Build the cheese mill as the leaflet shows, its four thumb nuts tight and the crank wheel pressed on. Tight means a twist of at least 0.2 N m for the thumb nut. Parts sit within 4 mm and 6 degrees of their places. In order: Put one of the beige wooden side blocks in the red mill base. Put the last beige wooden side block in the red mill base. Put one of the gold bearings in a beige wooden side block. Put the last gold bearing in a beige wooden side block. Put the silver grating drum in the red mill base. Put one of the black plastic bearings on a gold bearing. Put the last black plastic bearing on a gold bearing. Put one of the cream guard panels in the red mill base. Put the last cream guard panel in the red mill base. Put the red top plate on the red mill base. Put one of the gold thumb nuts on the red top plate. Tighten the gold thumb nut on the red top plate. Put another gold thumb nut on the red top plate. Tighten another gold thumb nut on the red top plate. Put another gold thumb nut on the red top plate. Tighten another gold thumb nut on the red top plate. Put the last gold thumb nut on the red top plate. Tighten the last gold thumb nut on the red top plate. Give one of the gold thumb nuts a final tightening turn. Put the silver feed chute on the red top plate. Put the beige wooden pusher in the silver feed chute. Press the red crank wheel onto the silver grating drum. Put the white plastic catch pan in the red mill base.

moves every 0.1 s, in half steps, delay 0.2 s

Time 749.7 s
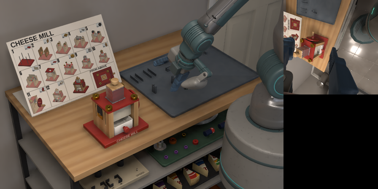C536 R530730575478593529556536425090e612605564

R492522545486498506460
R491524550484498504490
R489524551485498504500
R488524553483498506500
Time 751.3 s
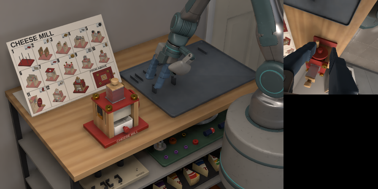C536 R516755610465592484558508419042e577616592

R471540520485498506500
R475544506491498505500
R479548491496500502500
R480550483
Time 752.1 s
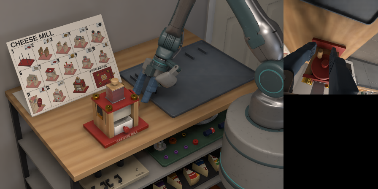C536 R504775612463588471560499420042e559632606

hold
hold
R503498500
hold
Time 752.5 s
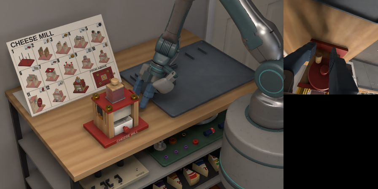C536 R503778611462588471560500420042e558633607

R504500495
R507500490
R510500487
R511498488
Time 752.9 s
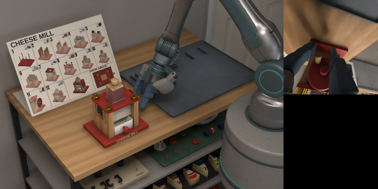C536 R503778610462588471560500420042e558634607

R511498488
R511498488
R511500488
R510500490
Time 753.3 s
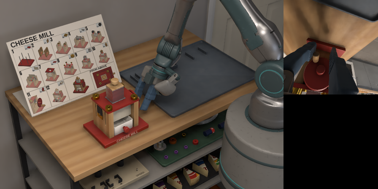C536 R505778608462588471560500420043e558633606

R510500490
R509498492
R509498492
R508498493
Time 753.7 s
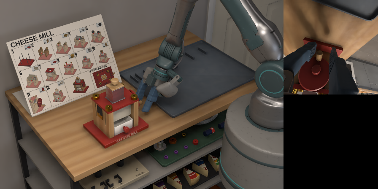C536 R507779606462588471560500420042e558633605

hold
R505496496
hold
hold
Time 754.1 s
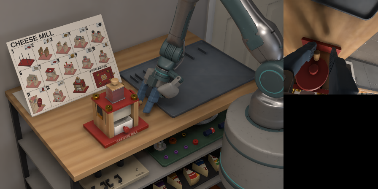C536 R508779605462588471560500420043e558632605

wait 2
R504498498
hold
R504498498
R502498497
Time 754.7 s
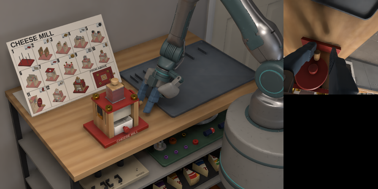C536 R508779605462588471560500420043e558632605

hold
R504498498
hold
hold
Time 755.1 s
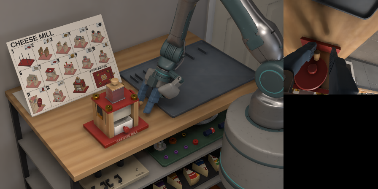C536 R508779604462588471560500420042e558632605

hold
hold
R500498503
R497496508
R500488510
